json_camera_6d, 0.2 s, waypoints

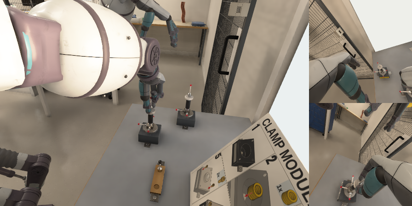R -12 10 652, -3 86 51, 44 -45 78, 8, tips 22 38 153, 23 78 155, 9 55 90. L 11 -240 712, -3 86 52, -97 10 -22, 119, tips 21 14 152, 30 -130 154, 6 -130 154. Base. Camera 496, 3 -86 -52
{"right": {"position": [-0.012, 0.010, 0.652], "rotation": [-0.898, -0.252, 0.362, 0.440, -0.448, 0.779], "gripper": 0.008, "thumb": [0.022, 0.038, 0.153], "index": [0.023, 0.078, 0.155], "middle": [0.009, 0.055, 0.090]}, "left": {"position": [0.011, -0.240, 0.712], "rotation": [0.240, 0.508, -0.827, -0.970, 0.097, -0.222], "gripper": 0.119, "thumb": [0.021, 0.014, 0.152], "index": [0.030, -0.130, 0.154], "middle": [0.006, -0.130, 0.154]}, "base": [0.000, 0.000, 0.000]}

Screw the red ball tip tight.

{"right": {"position": [-0.012, 0.009, 0.652], "rotation": [-0.898, -0.252, 0.362, 0.440, -0.447, 0.779], "gripper": 0.008, "thumb": [0.022, 0.038, 0.153], "index": [0.023, 0.078, 0.155], "middle": [0.009, 0.055, 0.091]}, "left": {"position": [0.011, -0.240, 0.712], "rotation": [0.240, 0.508, -0.827, -0.970, 0.096, -0.222], "gripper": 0.119, "thumb": [0.021, 0.014, 0.152], "index": [0.030, -0.130, 0.154], "middle": [0.006, -0.130, 0.154]}, "base": [0.000, 0.000, 0.000]}
